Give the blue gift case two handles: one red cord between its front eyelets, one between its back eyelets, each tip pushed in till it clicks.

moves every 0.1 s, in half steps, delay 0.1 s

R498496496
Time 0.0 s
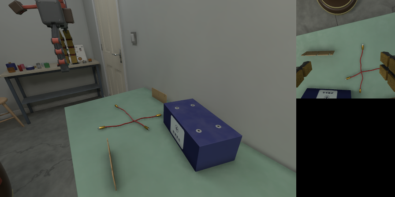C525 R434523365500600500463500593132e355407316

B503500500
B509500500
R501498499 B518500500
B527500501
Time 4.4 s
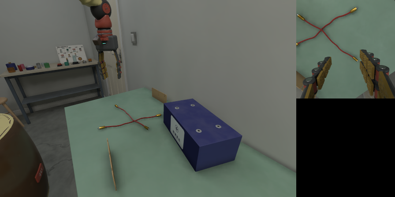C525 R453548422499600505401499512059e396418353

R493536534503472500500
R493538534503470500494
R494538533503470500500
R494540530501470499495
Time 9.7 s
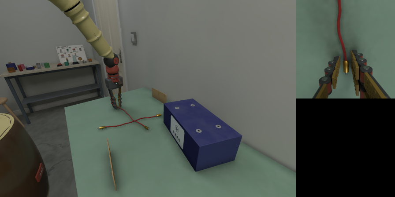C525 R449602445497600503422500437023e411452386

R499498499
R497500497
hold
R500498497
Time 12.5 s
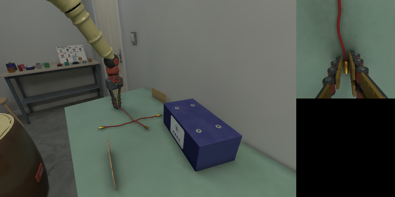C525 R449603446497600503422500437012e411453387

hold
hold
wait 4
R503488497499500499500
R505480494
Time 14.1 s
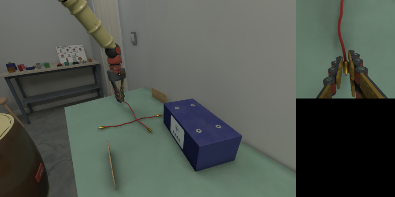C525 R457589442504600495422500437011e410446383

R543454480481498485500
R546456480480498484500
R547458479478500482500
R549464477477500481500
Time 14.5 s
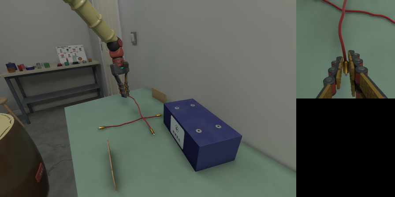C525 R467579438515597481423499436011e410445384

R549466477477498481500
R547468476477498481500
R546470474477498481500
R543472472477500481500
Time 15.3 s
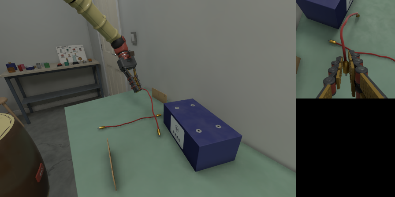C525 R486568430538580454424499436011e412451390

R534482472478500482500
R534480472480498484500
R534480469480498484500
R536480470481498482500
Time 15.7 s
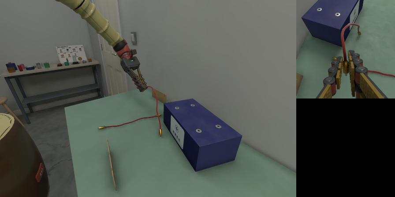C525 R493565425546569444424498435011e414456392

R534482469481498482500
R536484468482498484500
R534484466481500485500
R534484466481500485500
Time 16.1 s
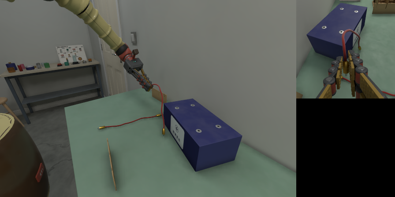C525 R501562419554556437424499435011e416460393

R534486466481498482500
R534486466481498482500
R533488465481498482500
R533486465482498484500
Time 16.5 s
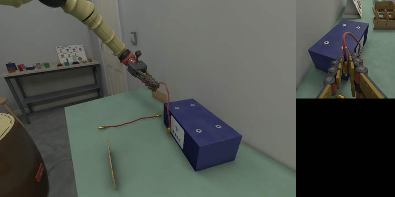C525 R507560414559542431424499435011e419464394

R533490462481498482500
R534492461481498482500
R537496458481498482500
R539500452480496484500
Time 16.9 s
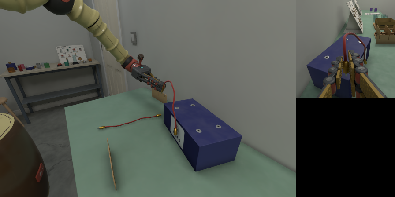C525 R514558407563526427425499434011e423470394

R542506446481496485500
R539512446484498485500
R532514454488498486500
R524516465491498492500
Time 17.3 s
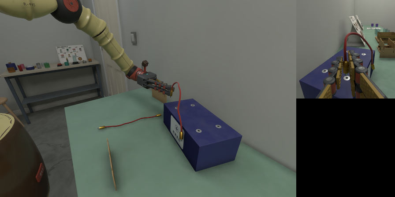C525 R524561396567509426426499433011e430479391

R518516475496498496500
R511518483
R502516489
R501512493
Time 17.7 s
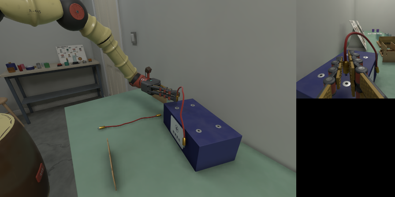C525 R527565392567505426426499432011e433483391

R500506494
hold
hold
R499496499
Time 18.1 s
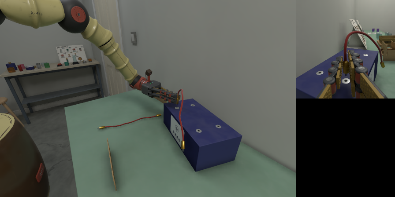C525 R528567391568505426426499432011e433484391

hold
hold
hold
hold
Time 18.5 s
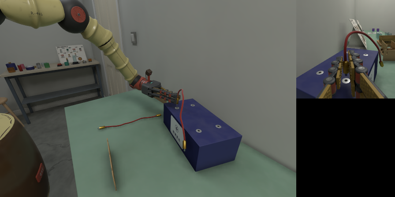C525 R528567392568505426426499432011e433484391

hold
hold
hold
hold
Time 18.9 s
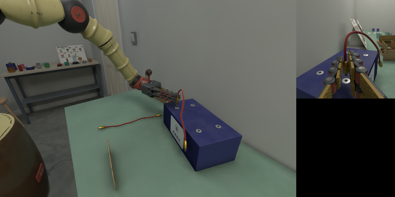C525 R528567392568505426426499432011e433484391

hold
hold
hold
hold
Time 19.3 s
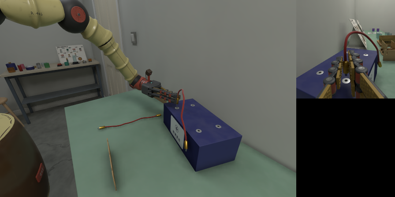C525 R528567392568505426426499432011e433484391

hold
hold
hold
hold
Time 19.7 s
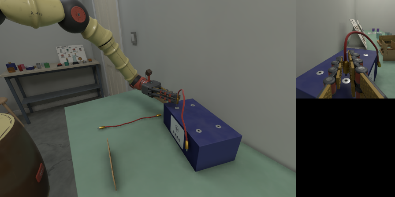C525 R528567392568505426426499432011e433484391

hold
hold
R500496497500502500500
R500498497500504500500
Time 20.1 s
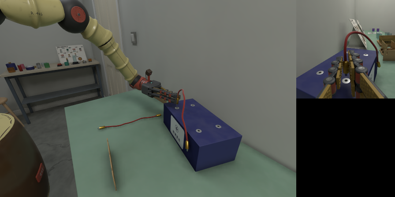C525 R528567392568505426426499432011e433484391

R500498497500506500500
R499498499499508499500
R500498497499510499500
R500500497500510500500
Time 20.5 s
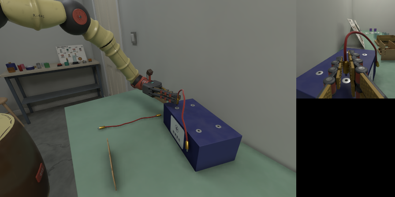C525 R528567392565505424424499435011e434486391

R501500496500512500500
R500500497500512500500
R500502497500512500500
R500500497500512500500
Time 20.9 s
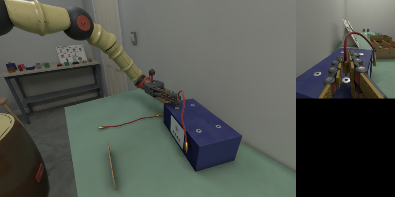C525 R528568392557504418418499443011e436493392

R501500499500512500500
R499500499500510500500
R499500499500506500500
R497498497499506499500
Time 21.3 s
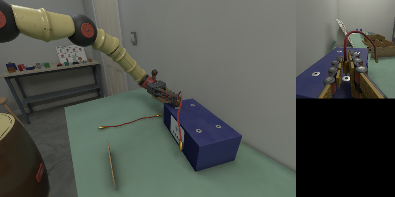C525 R529569392551505414414499449011e437497393

hold
R500496497500504500500
R500496497
hold
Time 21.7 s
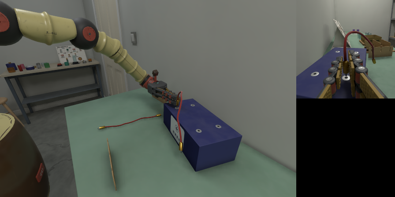C525 R529569392548504412412499452011e438499393

hold
R497496497
hold
hold
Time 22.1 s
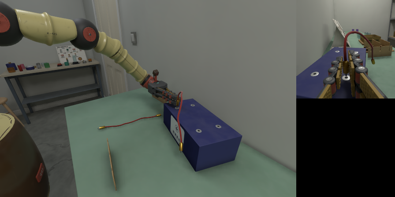C525 R529569392548504412412499452011e438499393

hold
hold
hold
hold
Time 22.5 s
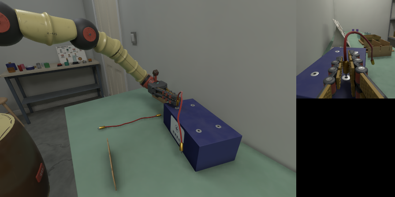C525 R529569392548504412412499452011e438499393

hold
hold
hold
hold
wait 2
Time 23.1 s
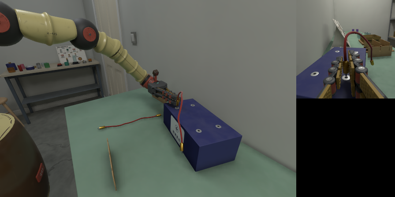C525 R529569392548504412412499452011e438499393

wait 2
R497498497
R497500497
hold
R498500496
R500500497
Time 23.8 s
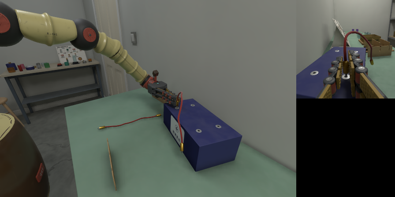C525 R529570392548504412412499452011e438500393

hold
R497500497
R497500497
hold
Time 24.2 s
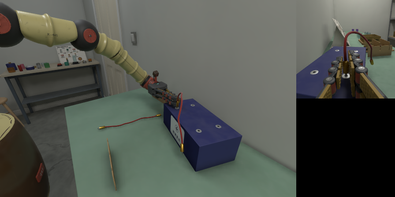C525 R529570392548504412412499452011e438500393

R499500499
R499502499
R497502497
R498502496
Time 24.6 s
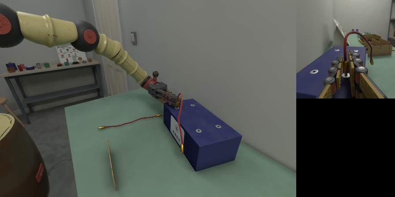C525 R529571392548504412412499452011e438501393

R498504496
hold
hold
R498504496
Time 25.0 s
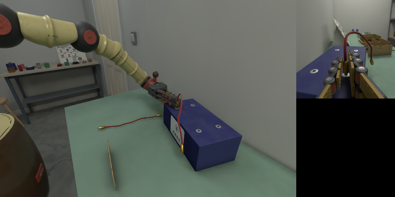C525 R529571392548504412412499452011e438502393

hold
R498506496
hold
R498506496
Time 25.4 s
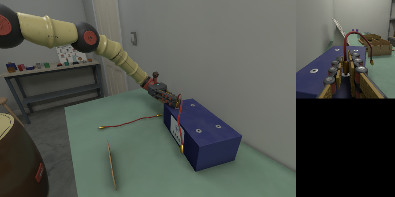C525 R529571392548503412412499452011e438502393

R498506496
R497508497
hold
R498506496
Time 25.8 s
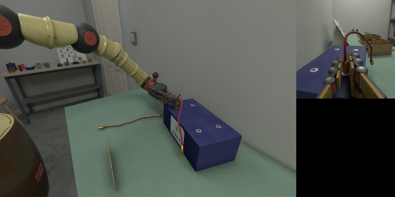C525 R529572392548503412412499452011e439503393

hold
R498504496
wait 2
R498502496
R498500496
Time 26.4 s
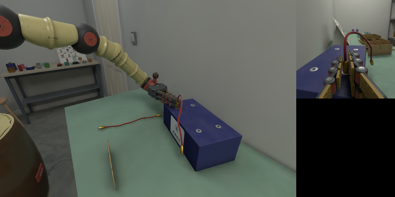C525 R529572392548503412412499452011e439503393

R498498496
R498496496
R498494496
hold
